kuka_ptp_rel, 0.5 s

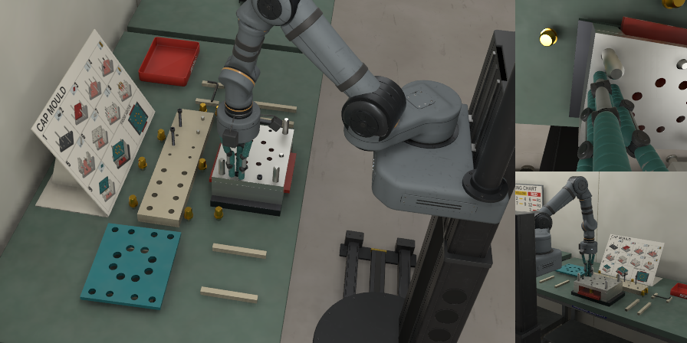R joints -40 59 44 124 -8 14 -72, 471 -7 101, 0 -2 -100, 79 -61 1, 13. Torso joints 875. Base. Camera 275 1214 1304, 9 -71 -70, -99 -16 4

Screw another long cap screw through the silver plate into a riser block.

PTP_REL {A1 -7.59, A2 9.61, A3 0.93, A4 -5.07, A5 0.91, A6 4.69, A7 51.70}
GRIP(10.7)
SET_torso({t1 -2.2})
